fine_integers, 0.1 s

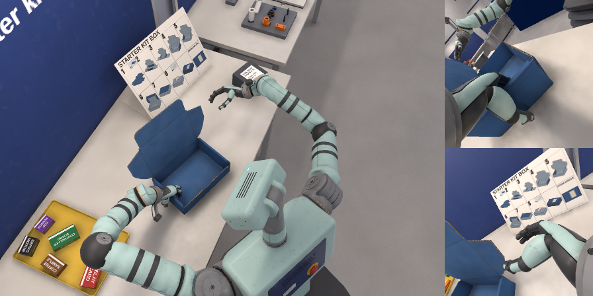R 643 -238 980, -3 96 -28, 97 -4 -25, 50, tips 13 8 105, 18 71 105, 4 71 105. L 484 107 828, 0 -4 -100, -8 100 -4, 46, tips 12 -10 104, 17 -69 105, 3 -68 105. Base. Camera -58 319 2137, 39 -33 -86, -64 -77 0
64287,-23815,97982,-15333,-12120,-8691,5026,1260,773,10459,1764,7058,10527,352,7061,10544,48371,10739,82831,1258,-31364,555,4585,1186,-992,10443,1663,-6894,10525,279,-6779,10483,0,0,0

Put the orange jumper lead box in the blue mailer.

64267,-23822,97994,-15332,-12119,-8692,5015,1272,780,10461,1818,7073,10529,391,7053,10573,48353,10736,82839,1259,-31360,561,5666,1246,-446,10435,1742,-7403,10511,283,-7380,10470,16,19,-5
